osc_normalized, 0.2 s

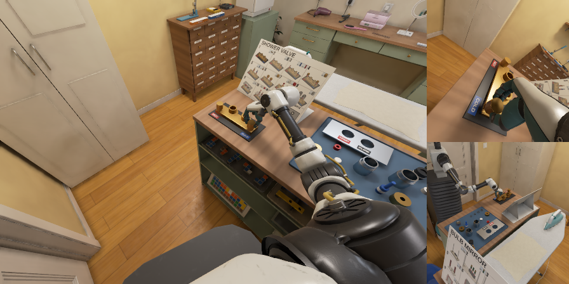R 520 -449 69, 0 0 -100, 96 27 0, 27, tips 14 25 124, 25 68 126, 6 67 126, -9 41 58, -21 41 52. Base. Head -25 50. Camera 66 -39 642, 57 -27 -77, -42 -91 0

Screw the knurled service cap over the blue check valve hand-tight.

[-0.003, 0.001, 0.001, 0.005, 0.006, -0.579, 0.75, 0.006, -0.006, 0.007, 0.000, 0.006, 0.000, 0.001, 0.008, 0.001, -0.006, 0.007, -0.012, -0.002, 0.006, -0.006, 0.000, 0.000, 0.000, 0.000, 0.000]
